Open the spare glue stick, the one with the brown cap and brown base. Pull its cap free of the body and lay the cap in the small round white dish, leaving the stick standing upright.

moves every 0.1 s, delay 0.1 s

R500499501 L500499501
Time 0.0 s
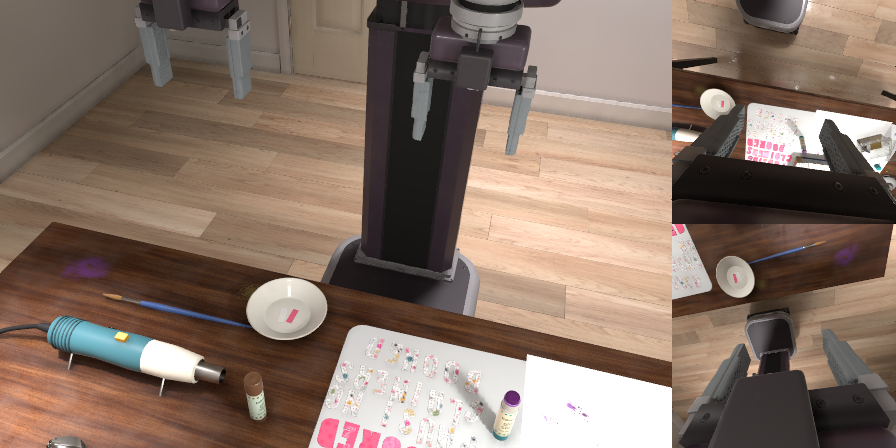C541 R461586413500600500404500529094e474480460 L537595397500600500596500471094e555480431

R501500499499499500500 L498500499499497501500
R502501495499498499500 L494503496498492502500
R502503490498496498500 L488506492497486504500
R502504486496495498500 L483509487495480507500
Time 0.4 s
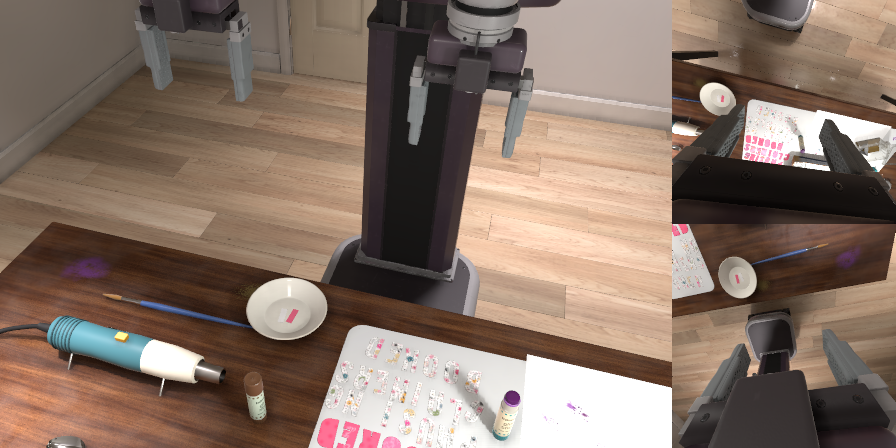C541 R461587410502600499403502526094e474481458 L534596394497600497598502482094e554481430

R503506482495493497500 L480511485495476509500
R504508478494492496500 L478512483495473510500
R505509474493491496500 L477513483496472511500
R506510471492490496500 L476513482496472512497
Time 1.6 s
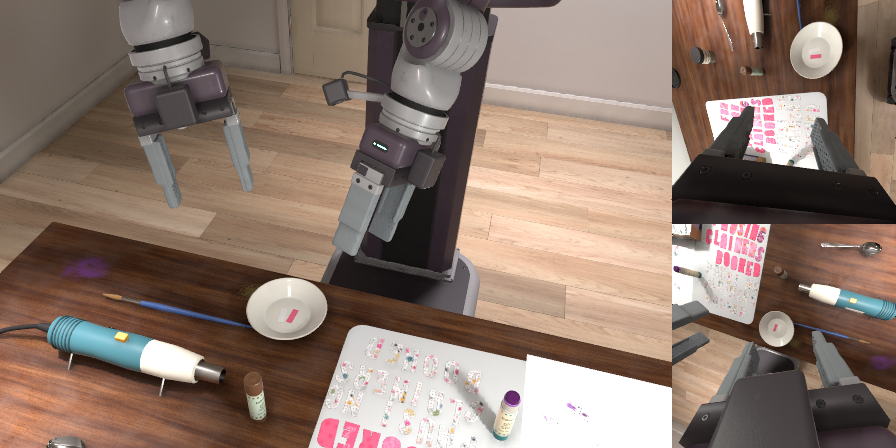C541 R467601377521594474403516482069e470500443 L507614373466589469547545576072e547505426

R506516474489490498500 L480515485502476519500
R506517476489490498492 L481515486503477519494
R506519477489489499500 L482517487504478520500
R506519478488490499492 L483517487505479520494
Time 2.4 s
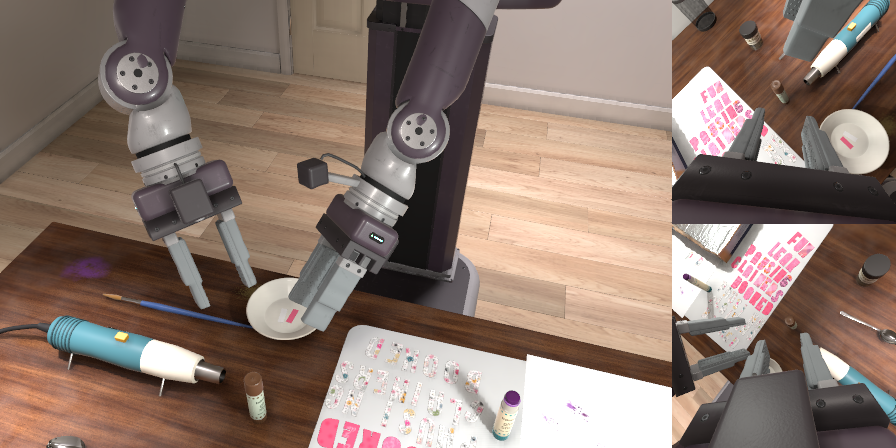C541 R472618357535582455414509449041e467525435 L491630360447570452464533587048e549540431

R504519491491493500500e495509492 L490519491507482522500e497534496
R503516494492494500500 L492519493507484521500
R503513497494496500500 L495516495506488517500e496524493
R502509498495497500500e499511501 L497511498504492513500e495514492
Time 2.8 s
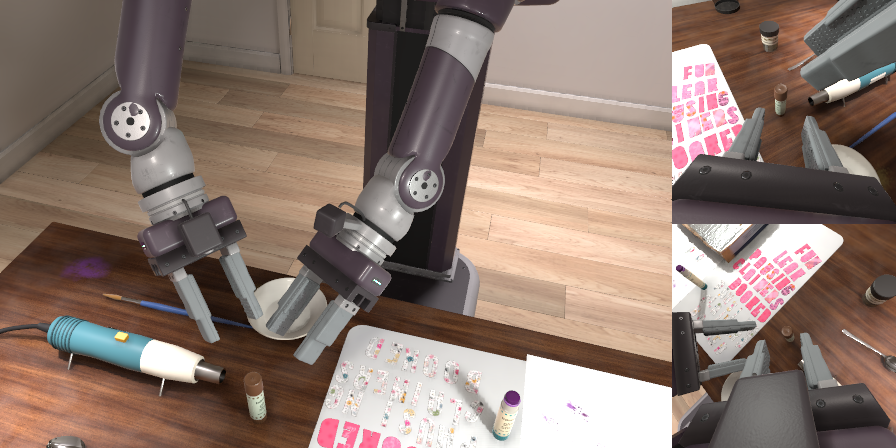C541 R473626353540576449420502440041e465531429 L486639357441559445437508577048e547554430

R502503499 L499505499502495508500e496508494
R501501501
hold
hold
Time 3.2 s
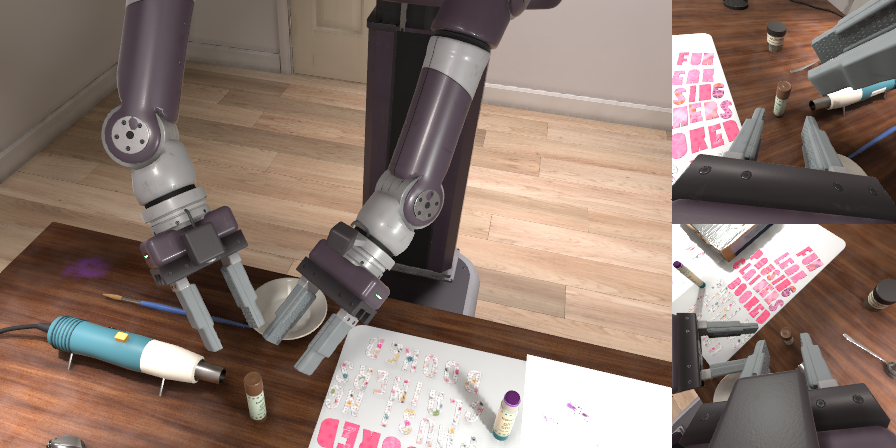C541 R474628352541575447421500439041e464535429 L486641356438555443432500573048e546557428

hold
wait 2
R502498502 L500498502
hold
hold
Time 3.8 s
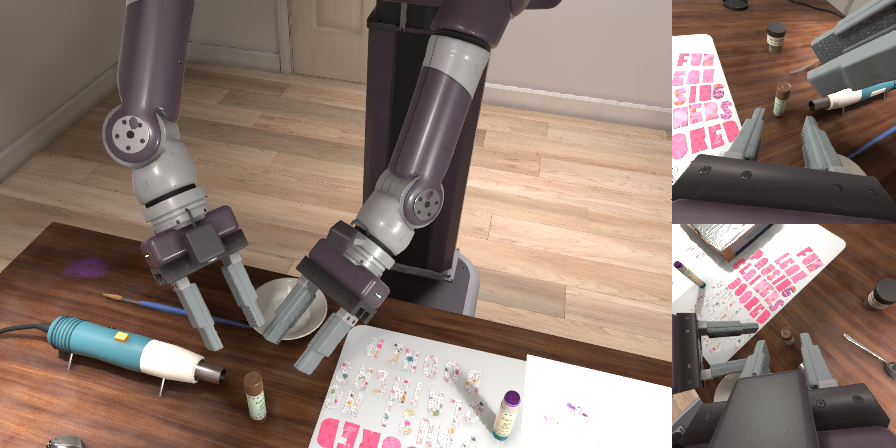C541 R474628352541575447421500439041e464534429 L486641356438555443432500573048e546557428

L501499501
hold
L500500500
R502501499 L498503497499500501500
R503505497e501507499 L494506492498500502500e496515494
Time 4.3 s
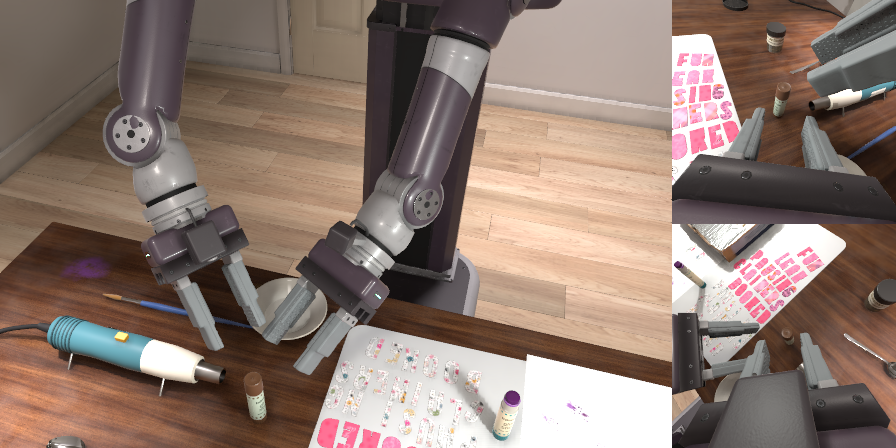C541 R474628352541575447421500439041e464535429 L485642355438554443432500573048e546559428

R505509494e501509499 L490510487496500504500e494523490
R507512492 L487514484495500505500
R507513491 L487515485496499505500
R507513492 L488513487497499503500
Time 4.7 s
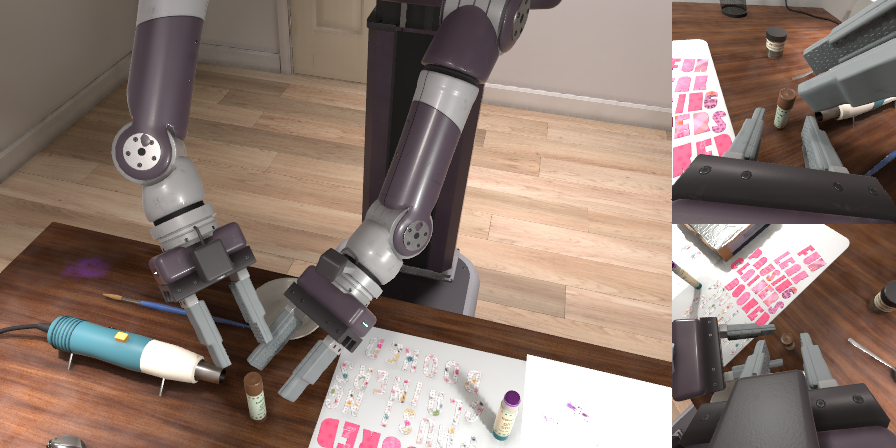C541 R476633349541575448421500439041e466540428 L481647349436548441432500573048e544567425

R506511494 L490510490
R505510495 L492508493
R504508496 L495505495
R503506498 L497503498499500501460
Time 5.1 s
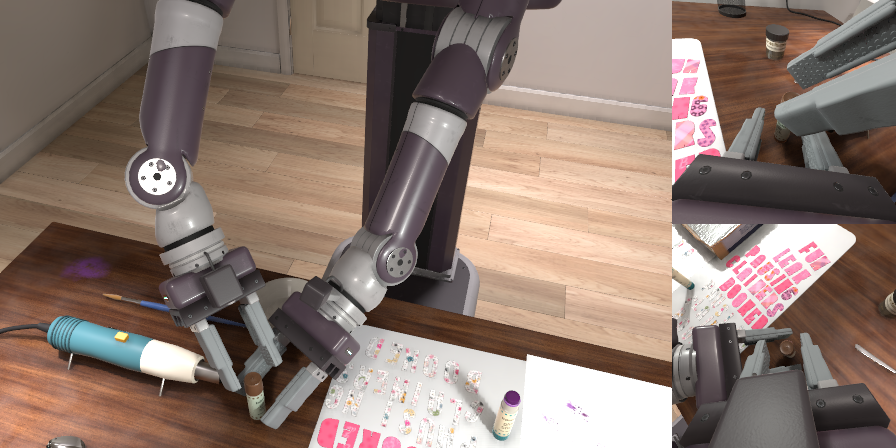C541 R479638346541575448421500438041e468550429 L476652345435546439432500573048e543579425

R503504499 L499501500499500501460e498503497
R502502499 L501499501500500500473e498498497
Le499499498
hold
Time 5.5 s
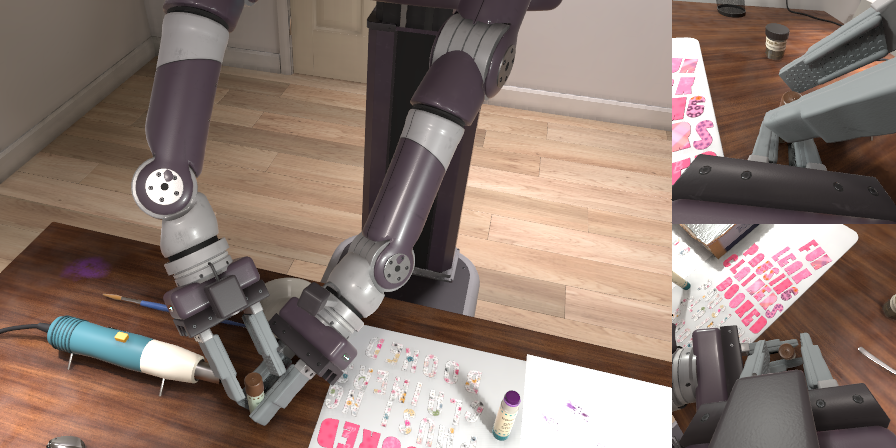C541 R479640345541575447421500439041e469555430 L476653344435545439432500573017e543581424

R501499502
R501499502500500500460
hold
hold
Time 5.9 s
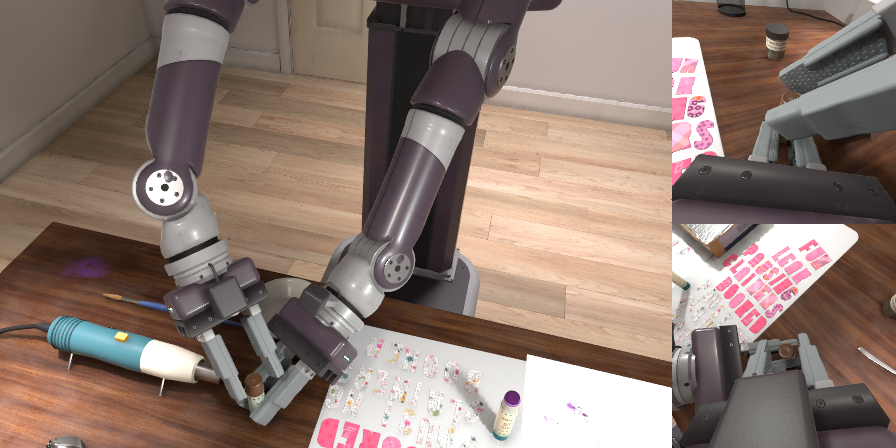C541 R479640345541575447421500439022e469555429 L476653344435545439432500573017e543581424

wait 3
R501497502
R501494502
R501491502
R501488503
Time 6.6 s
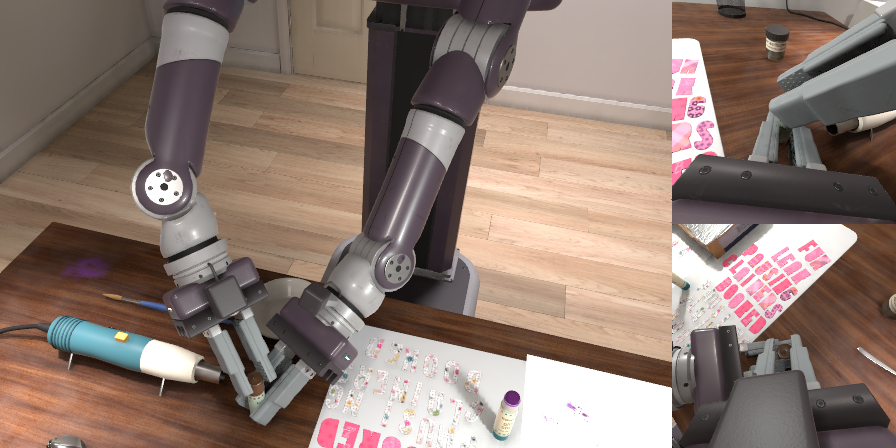C541 R479639345541575447421500439019e469553429 L476653344435545439432500573017e543581424

R501487503
R501486503
R501488502
R501491501
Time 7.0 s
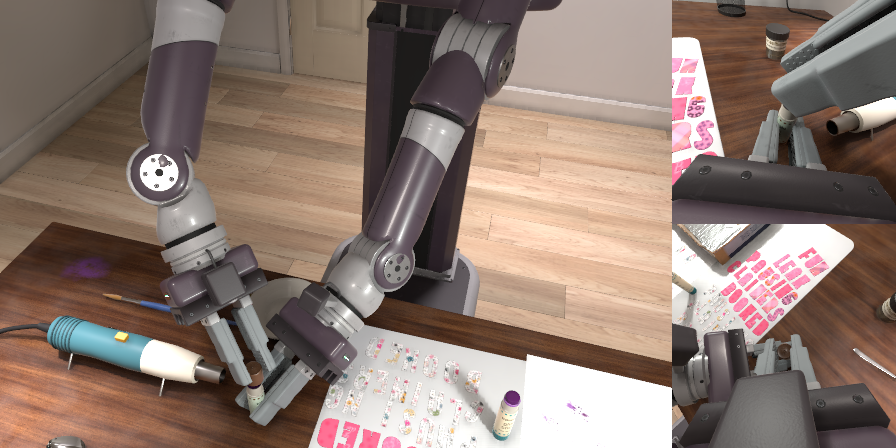C541 R479634345541574447421500439019e468546428 L476653344435545439432500573017e543581424

R501494501
hold
hold
hold
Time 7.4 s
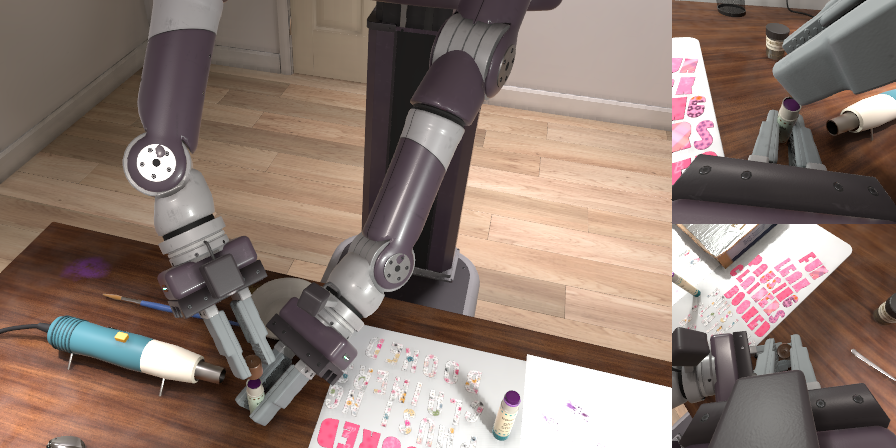C541 R479633345541575447421500439019e468545428 L476653344435545439432500573017e543581424

L500498502500500500533
hold
L501498501
hold
L504497504
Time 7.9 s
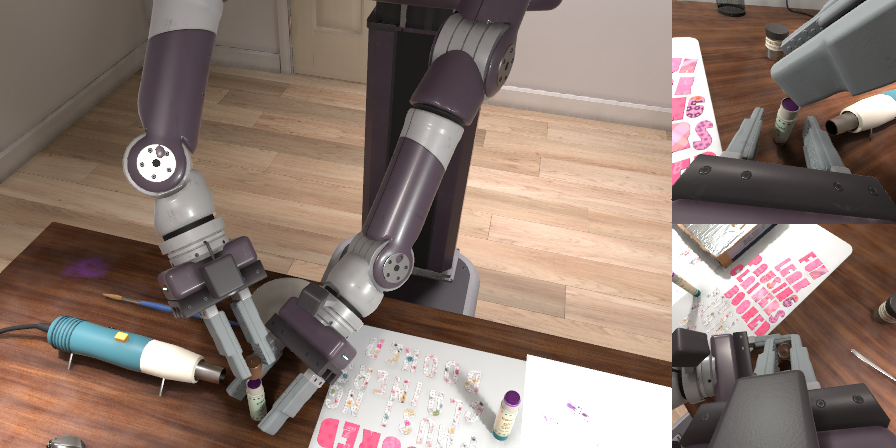C541 R479633345541575447421500439019e468545428 L476653344435546439432500573050e542581424

Re500502501 L509492510e500479496
R501498506 L519483513
R503498514 L530475514
R505497526 L538469509500500500510
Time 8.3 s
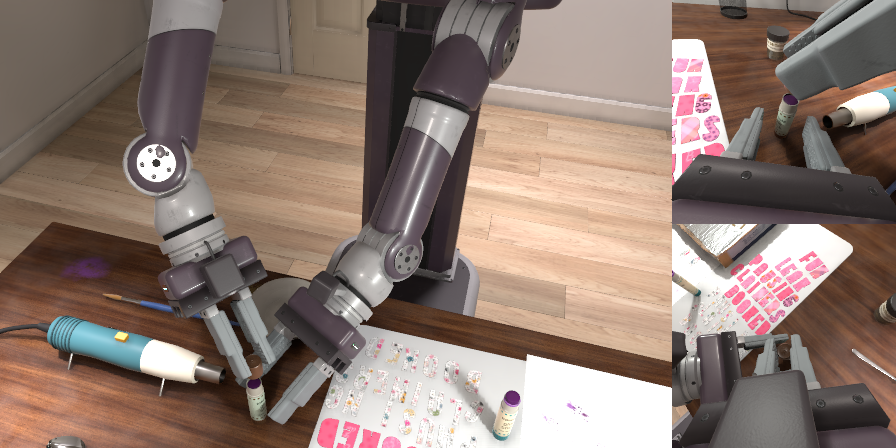C541 R479633346541575448421500438019e468544428 L480649347435545439432500573050e543572423

R507498539 L541466499
R508501548 L542466487500501500517
R508505552 L540468478
R508511552 L538470473501500500512
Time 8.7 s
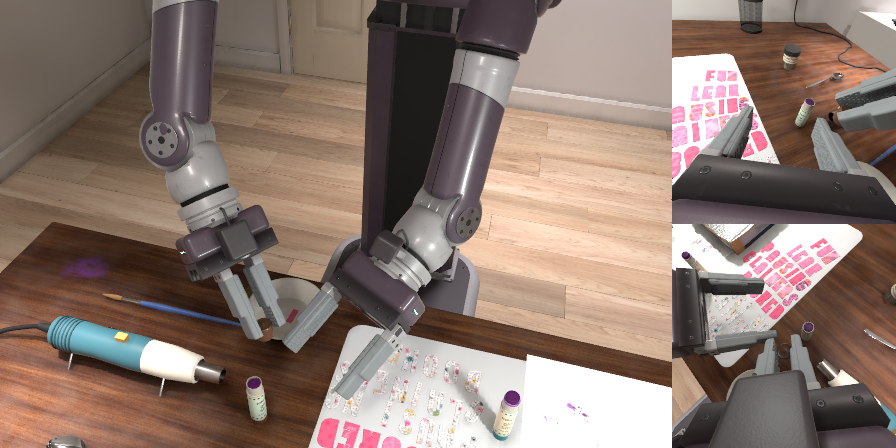C541 R482633363540574447421499439019e467529429 L499634346435545439432500573078e554550417

R508520550 L535472471
R507528540 L529478474500500500504
R505533526 L521485481
R502531513 L512490489
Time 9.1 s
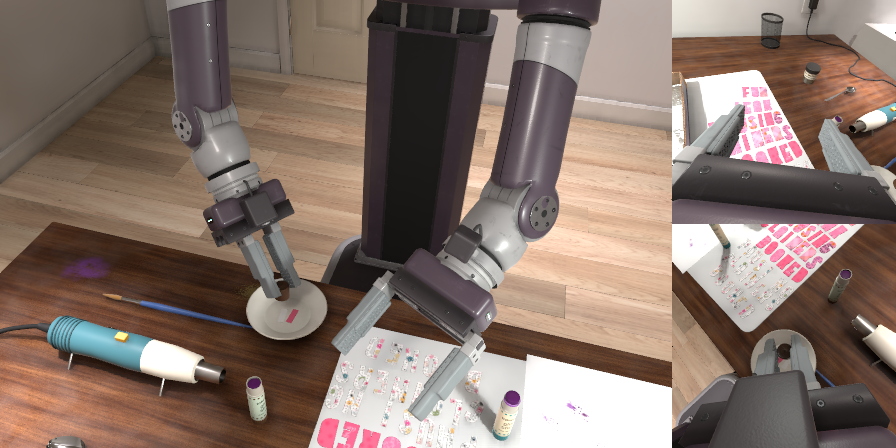C541 R485641380541575447421500439019e466531430 L511625335435545439432500573094e560544412

R500524506
R500514503
R500508502
R500503501
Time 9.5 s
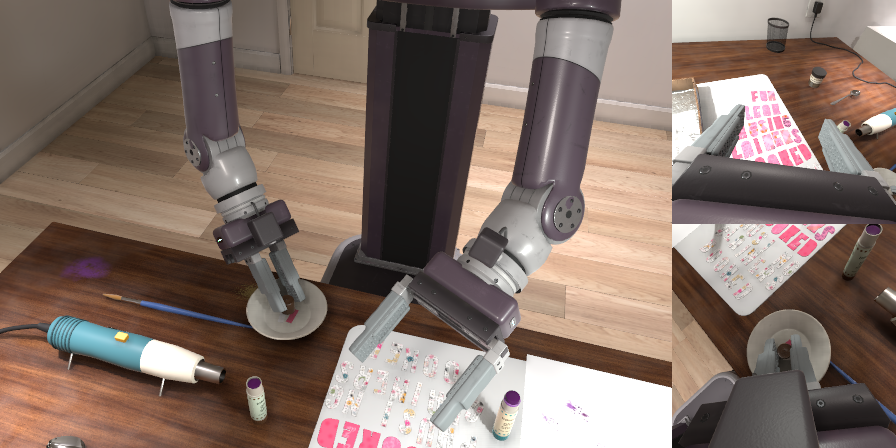C541 R485652384541575447421500439019e466542430 L514623332435545439432500573094e562543411

R500500500 L501499501
hold
hold
hold
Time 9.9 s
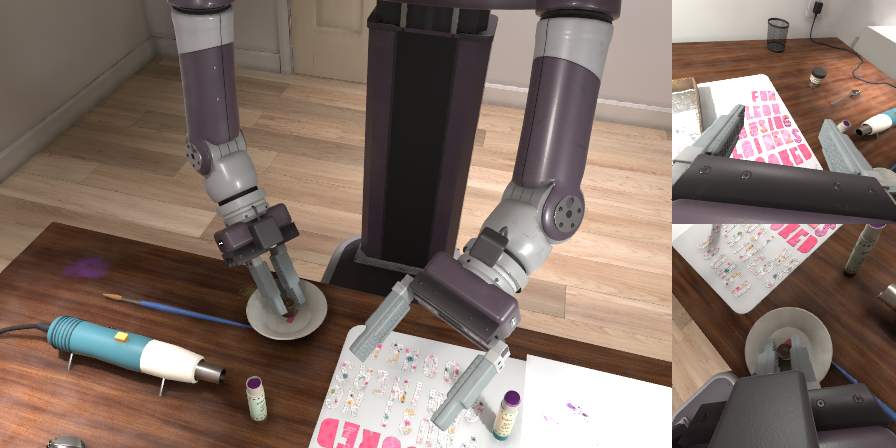C541 R485653383541575447421500439019e466542430 L514623332435545439432500573094e563543411

R500499501500500500519
hold
hold
hold
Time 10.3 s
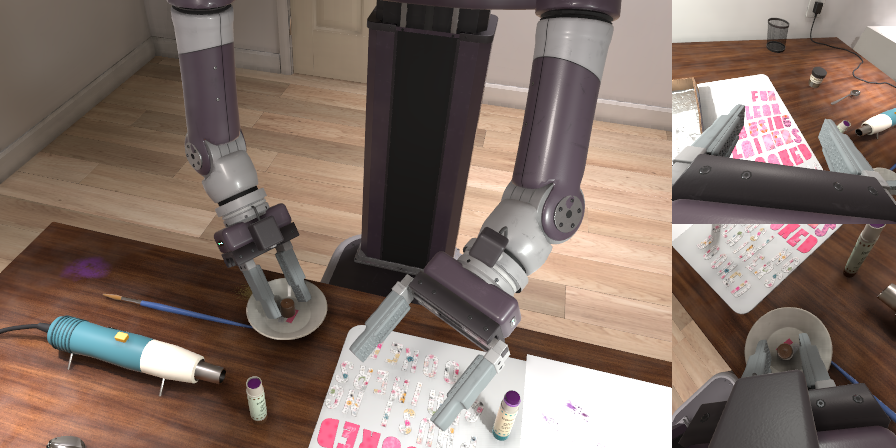C541 R485653383541575447421500439038e466542430 L514623332435545439432500573094e563543411

R500496502
R500490503
R498480504
R496471506
R494464509500500499530
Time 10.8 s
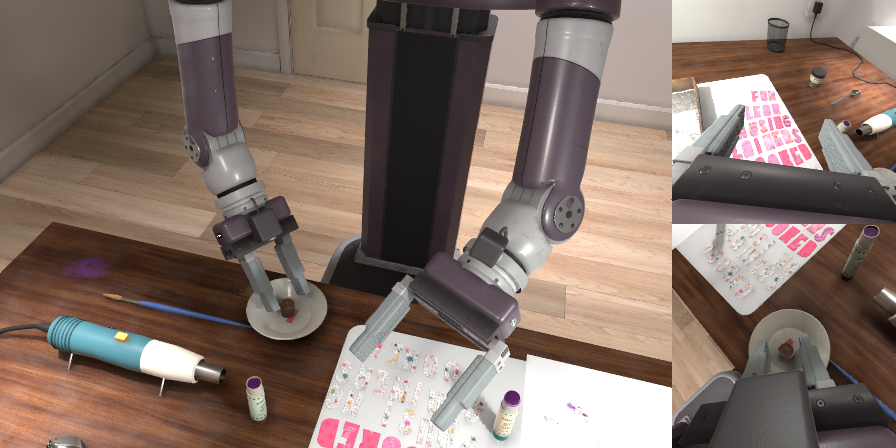C541 R484647385541575447421500439038e465535431 L514623332435545439432500573094e563543411

R493459511
R492459512500500500540
R493464511
R495471509500499500508
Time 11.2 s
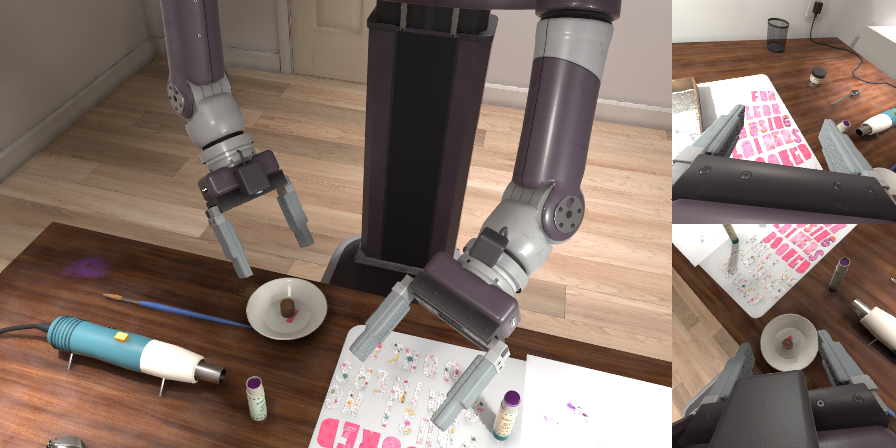C541 R481631389540575447421499439086e462518435 L514623332435545439432500573094e563543411

R496480508
R498488505
R499494502
R500498501
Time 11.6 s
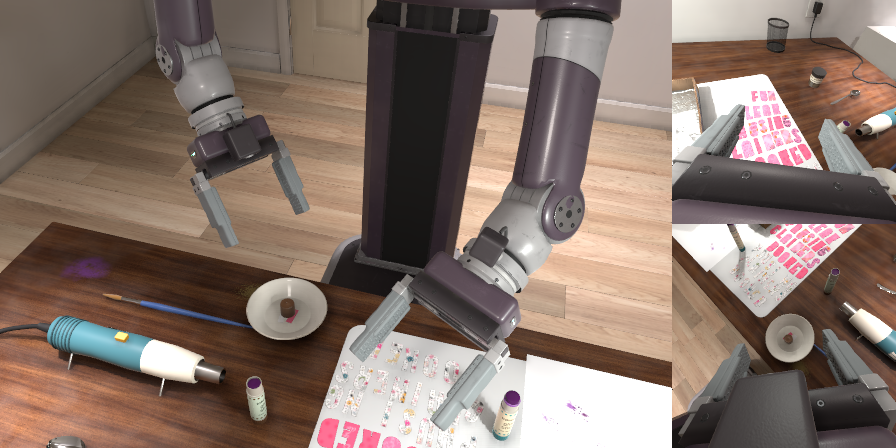C541 R479624391540575447421499439094e461513437 L514623332435545439432500573094e563543411

hold
hold
hold
hold
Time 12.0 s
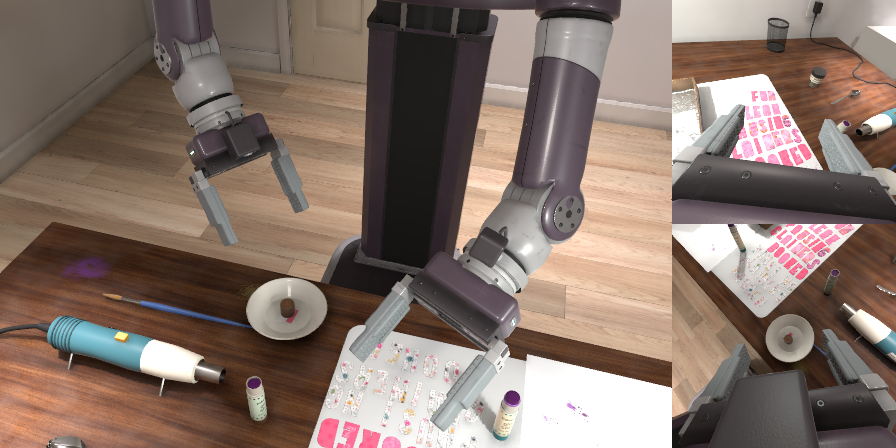C541 R479623391541575447421500439094e461512437 L514623332435545439432500573094e563543411

hold
hold
hold
hold
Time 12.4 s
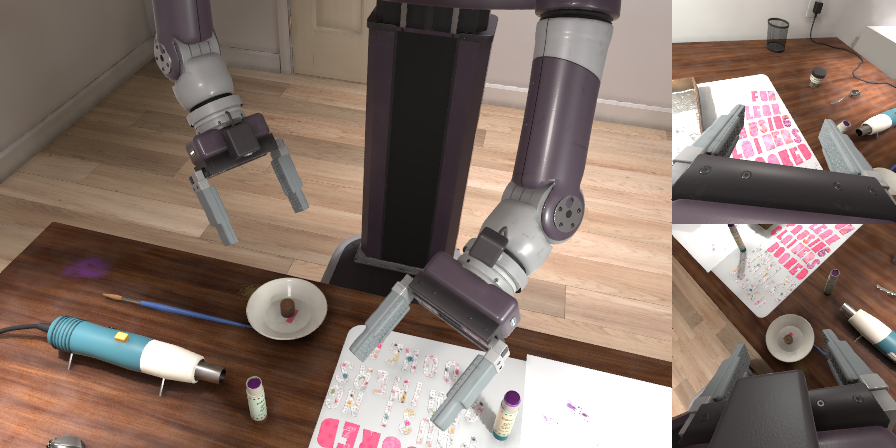C541 R479623391541575447421500439094e461513437 L514623332435545439432500573094e563543411

done
